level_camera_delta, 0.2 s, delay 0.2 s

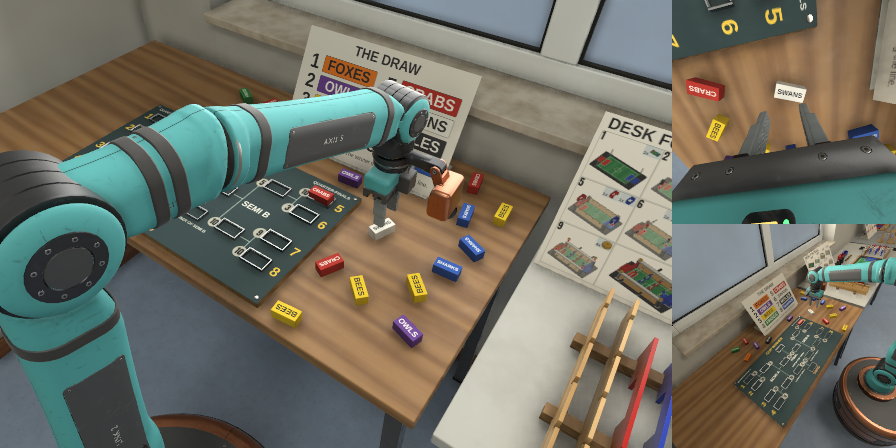R 98 679 702, 0 100 1, 55 0 84, 42. Camera 1556, 0 71 70, 100 0 0

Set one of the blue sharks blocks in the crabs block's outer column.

R595507425499496499500
